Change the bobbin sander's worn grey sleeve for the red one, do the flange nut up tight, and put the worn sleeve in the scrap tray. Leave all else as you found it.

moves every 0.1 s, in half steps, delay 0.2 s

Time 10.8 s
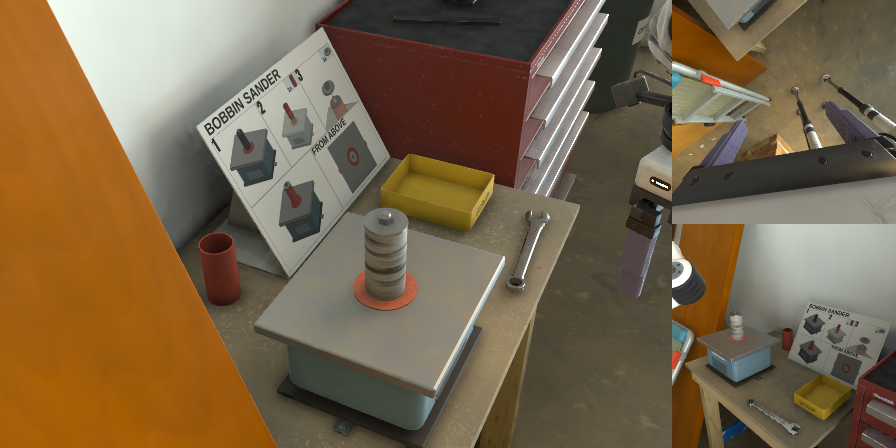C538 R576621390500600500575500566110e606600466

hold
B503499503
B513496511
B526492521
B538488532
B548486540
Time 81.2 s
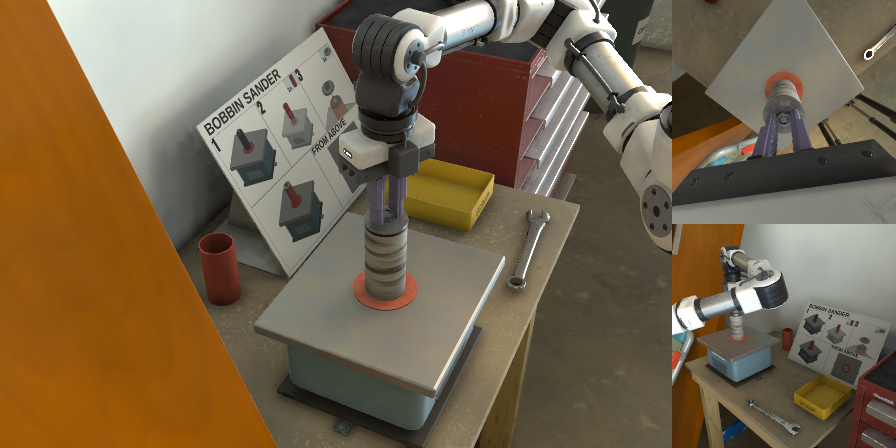C538 R512650448500600500579500561018e574608511

R499496502500386500500e500502500
R499496502500388500500e503498499
R499496502500396500500
R499496502500432500500e495512503
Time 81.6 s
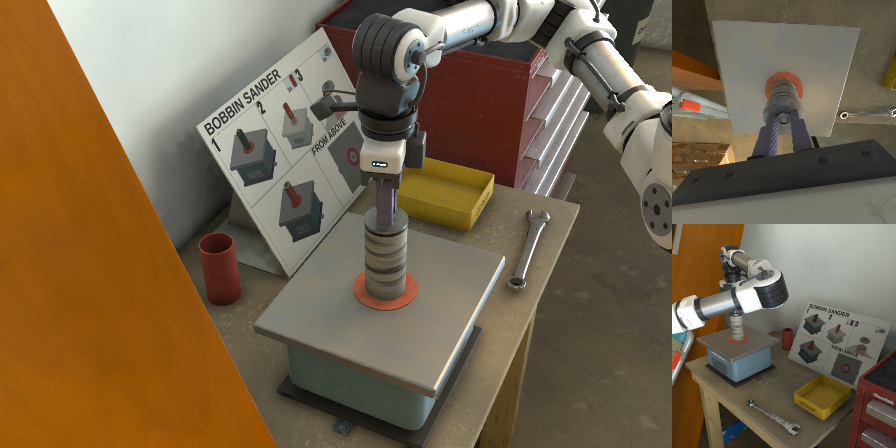C538 R512650448500600500510500599018e574608511

hold
hold
hold
R499496502500500500515
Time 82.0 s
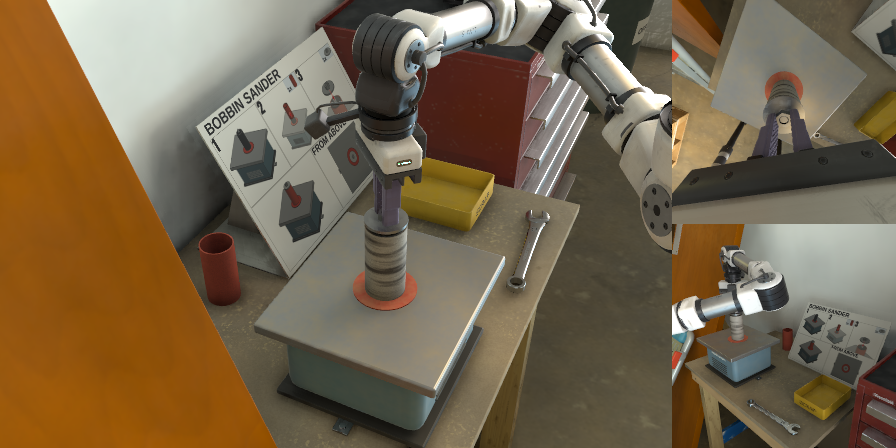C538 R512650448500600500471500596018e574610512

hold
hold
hold
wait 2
R500502500500508500500
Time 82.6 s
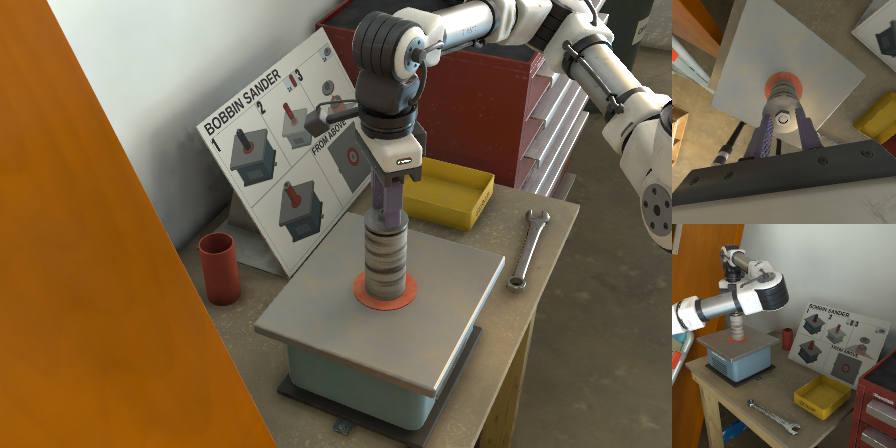C538 R512649448500600500470500596033e574610512

R500502500500546500500
R500500500500586500500
R500500500500606500500
R501500498500612500500
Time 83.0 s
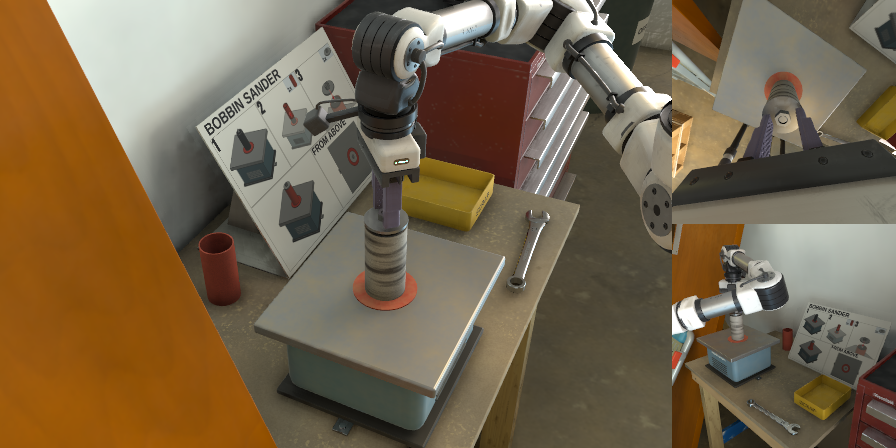C538 R512650448500600500483500599033e574609511

R500500500500612500500e515464492
R500498500500612500500e510480495
R500500500500612500500e499502502
R498500499499612502500e499504502
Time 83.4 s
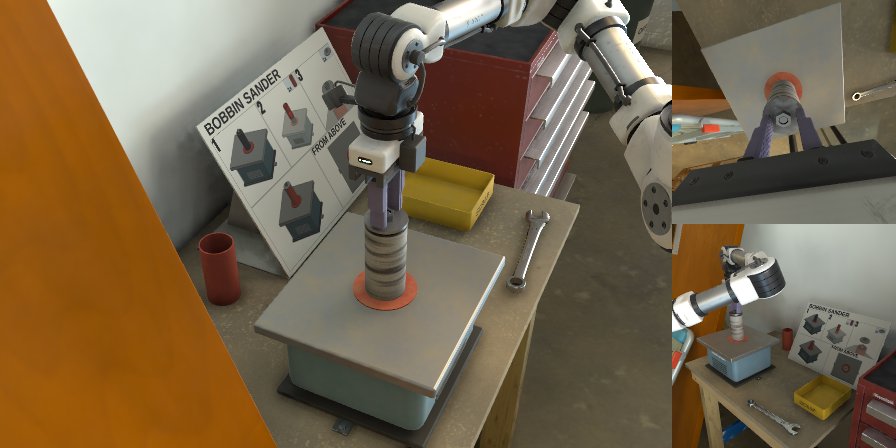C538 R512649448500600500557500582033e578600509

R499500497499612502500e499504502
R502502501500612500500e503496499
R502500501500612500500e500500500
R500500500500612500500e499504502
